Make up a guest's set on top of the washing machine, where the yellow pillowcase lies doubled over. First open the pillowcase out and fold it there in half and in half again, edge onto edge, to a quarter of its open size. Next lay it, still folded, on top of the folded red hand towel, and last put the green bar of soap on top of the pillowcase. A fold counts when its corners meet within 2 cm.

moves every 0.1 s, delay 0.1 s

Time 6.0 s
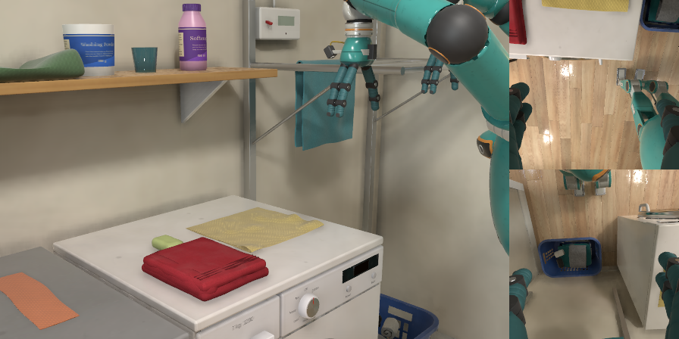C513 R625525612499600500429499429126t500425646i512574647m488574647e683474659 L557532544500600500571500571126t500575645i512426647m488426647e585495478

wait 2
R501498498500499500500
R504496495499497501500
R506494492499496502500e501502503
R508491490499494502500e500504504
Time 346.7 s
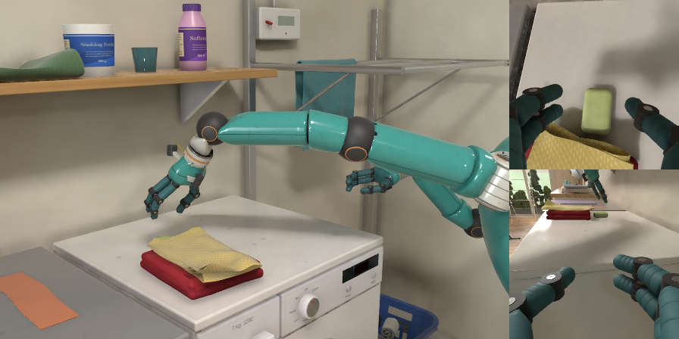C513 R574597620418518446444492583039t500472645i512528646m488528647e677637658 L452591551451583525566516574065t500541646i512460647m488459647e554546525

L492525505
L492528506
L494524504
L497520502
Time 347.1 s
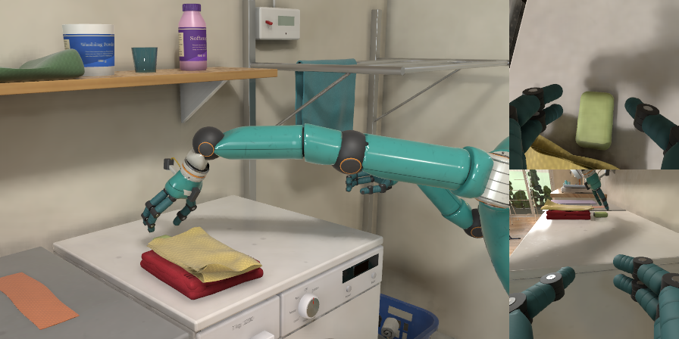C513 R574597620418518446444492583039t500472645i512528646m488528647e677637658 L449602552451583525566516574065t500541646i512460647m488459647e552556531

L499518501
L500516499
L500514499
L500508499
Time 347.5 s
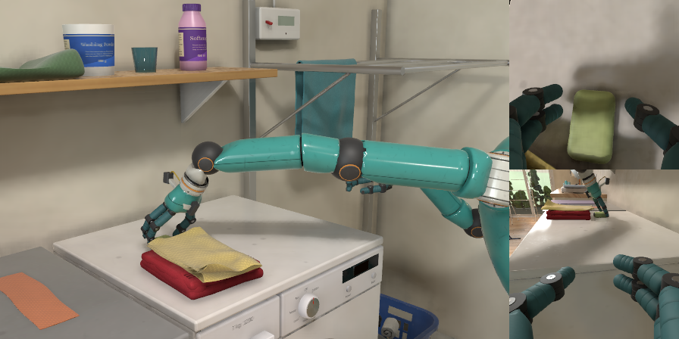C513 R574597620418518446444492583039t500472645i512528646m488528647e677637658 L449609552451583525566516574065t500541646i512460647m488459647e552558530

hold
L500499500
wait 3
Lt500495500i500505500m500505500
hold
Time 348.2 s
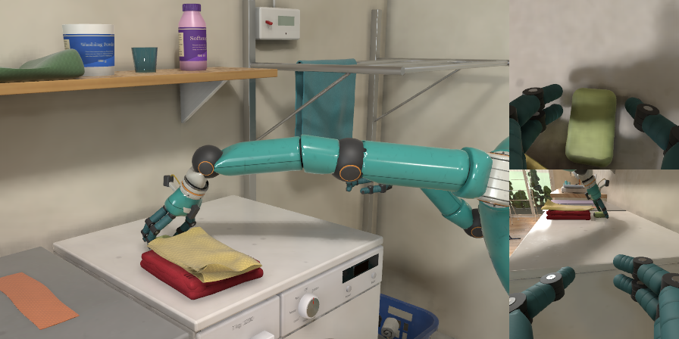C513 R574597620418518446444492583039t500472645i512528646m488528647e677637658 L449610552451583525566516574064t500541646i512460647m488459647e552558530

Lt500495500i500505500m500505500
Lt500495500i500505500m500505500
Lt500494500i500506500m500505500
Lt500494500i500506500m500505500
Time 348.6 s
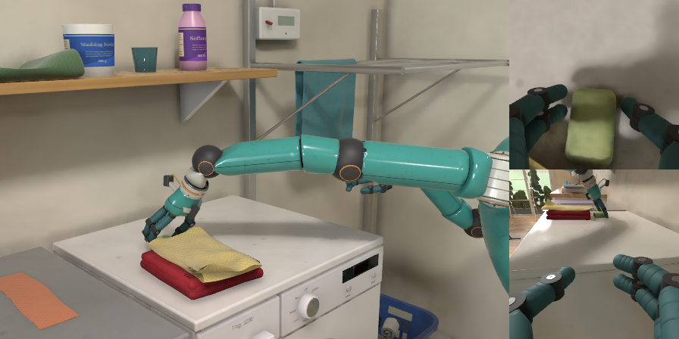C513 R574597620418518446444492583039t500472645i512528646m488528647e677637658 L449610552451583525566516574052t500535646i512466647m488466647e552558530

Lt500494500i500506500m500505500
Lt500494500i500506500m500506500
Lt500498499i500501499m500506499
Lt500497499i500503499m500501499
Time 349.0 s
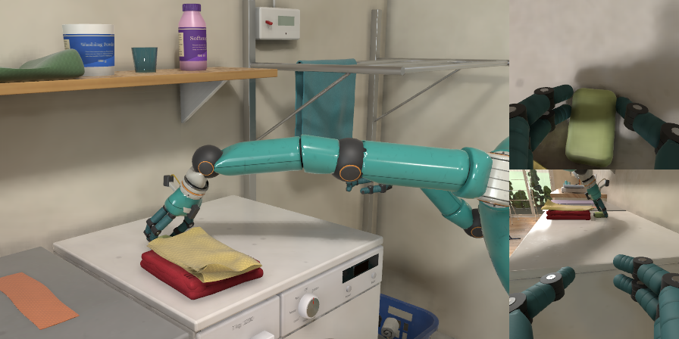C513 R574597620418518446444492583039t500472645i512528646m488528647e677637658 L449610552451583525566516574041t500529646i512471647m488471647e552558530

Lt500493498i500505498m500503499
Lt500489497i500508498m500506498
Lt500488497i500509498m500508498
L500500500
hold
Li500509498
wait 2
L500495502
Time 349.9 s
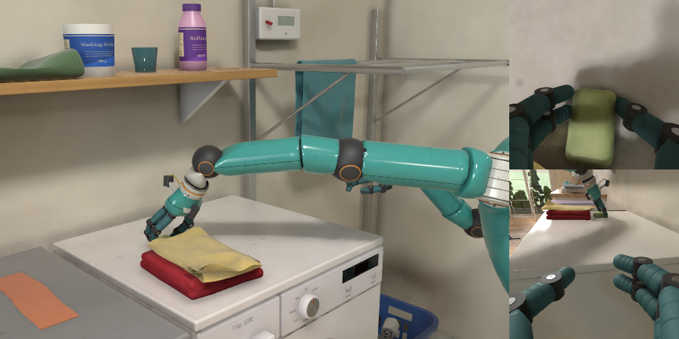C513 R574597620418518446444492583039t500472645i512528646m488528647e677637658 L449610552451583525566516574040t500528645i512471646m488471646e552558530

L501489503
L501483504
L501479502
L502473501
